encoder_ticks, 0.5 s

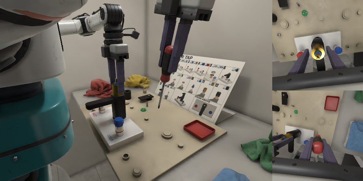R joints 115 42 -91 109 -63 88 -111, 395 -111 303, 0 21 -98, 0 -98 -21, 29. L joints 96 34 -86 125 98 -93 91, 332 100 188, 0 0 -100, 0 -100 0, 60. Torso joints 355. Base. Camera 117 -397 382, 49 79 -36, 85 -53 -2
3356,2527,1015,3288,1337,3044,781,29,3136,2437,1068,3465,3162,987,3082,60,355,0,0,2048

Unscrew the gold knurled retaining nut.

3357,2527,1015,3288,1337,3044,781,0,3135,2437,1068,3465,3160,987,3083,20,355,0,0,2048
